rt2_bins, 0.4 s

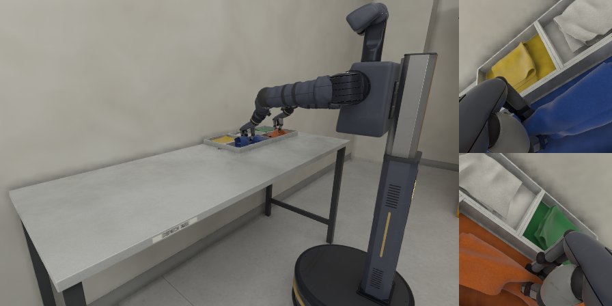R 655 -383 849, 0 0 -100, 100 -7 0, 0, tips 18 34 125, 26 48 125, 5 47 125, -10 43 56, -22 42 51. L 675 -58 831, 0 1 -100, -100 -1 0, 4, tips 13 -31 124, 17 -52 126, 5 -48 125, -10 -43 56, -22 -42 51. Base. Camera -198 1178 1211, 61 -74 -29, -77 -64 0

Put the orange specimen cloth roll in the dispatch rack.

0 128 128 120 128 128 128 255 128 128 128 128 128 128 128 128 128 128 128 128 128 128 128 128 128 121 128 128 128 255 128 128 128 128 128 128 128 128 128 128 128 128 128 128 128 128 128 128
